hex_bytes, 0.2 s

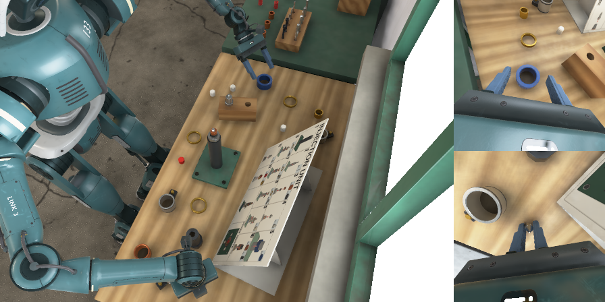R -102 1018 184, 0 100 0, 89 0 45, 16. L 107 972 920, 47 67 -58, -78 1 -62, 73. Base. Camera 1032, -2 86 51, 100 2 0

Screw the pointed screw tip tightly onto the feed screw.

82281A7618008017A9FFF7A080E8BA800800800563800800800
